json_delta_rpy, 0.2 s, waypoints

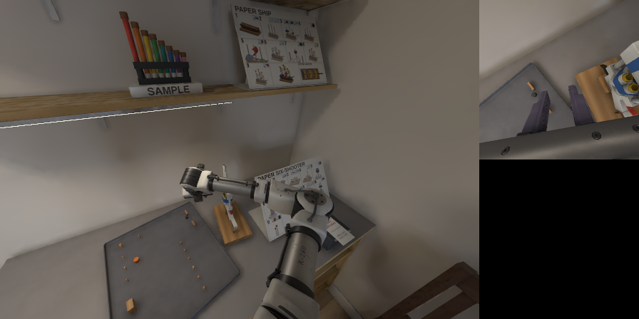R 791 174 174, 53 9 -84, 18 -98 1, 30. Base. Head 0 31. Camera 260 0 690, 85 0 -52, 0 -100 0

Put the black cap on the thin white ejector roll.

{"arm": {"position": {"x": 2.8, "y": 41.4, "z": -31.1}, "rotation": {"roll": 0.5, "pitch": -1.0, "yaw": -4.0}}, "head": {"pan": 0.1, "tilt": -0.1}}
